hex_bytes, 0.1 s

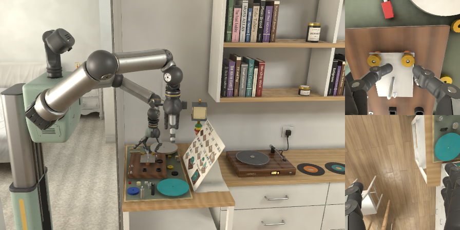R 8 501 1278, 0 100 0, -3 0 100, 126, tips 0 -75 145, 23 74 147, 0 74 147, -23 74 147. L -111 858 1892, -5 100 0, 100 5 -7, 31, tips 0 26 145, 23 -101 131, 0 -24 147, -23 -102 129. Base. Camera 954, 1 32 95, 100 -2 0

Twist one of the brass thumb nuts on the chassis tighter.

80080080080080080000080080080080080080080080080080080080080D81C8247FB8057BDBFA800800800800800800800800800800800800800800800
